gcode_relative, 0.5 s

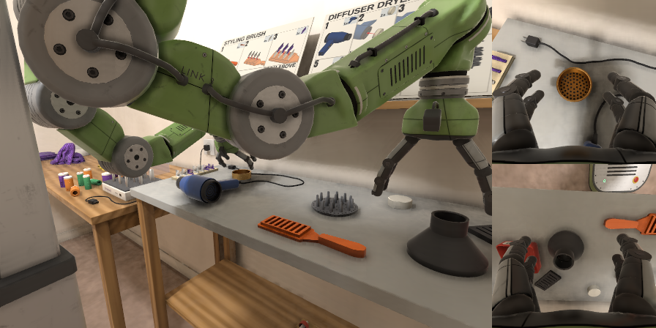R 364 -384 137, 0 0 -100, 0 100 0, 126, tips 18 -74 147, 18 74 147, -18 74 147, -18 -74 147. L 632 248 69, 65 14 -74, 20 -98 0, 102, tips 18 59 146, 18 -59 147, -18 -59 147, -18 59 147. Base. Camera -138 -416 293, 75 62 -22, 62 -78 -4

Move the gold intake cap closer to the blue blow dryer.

T2 G91 G1 X17.6 Y2.5 Z-24.3 A0.0 B0.0 C0.0 S101.7
